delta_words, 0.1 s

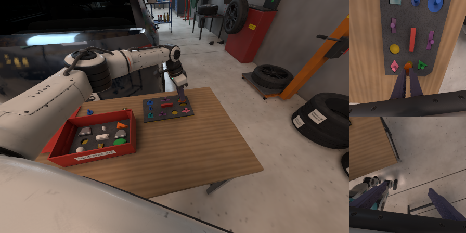R 442 188 65, 0 100 0, 96 0 -30, 128. L 41 447 527, 22 97 9, -41 1 91, 11. Base. Head 17 49. Camera 521, 0 76 65, 100 0 0

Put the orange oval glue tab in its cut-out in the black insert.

R right 0 tipaway 0 L right 9 down 20 away 8 tipaway 1 ccw 2 close 10 E499500
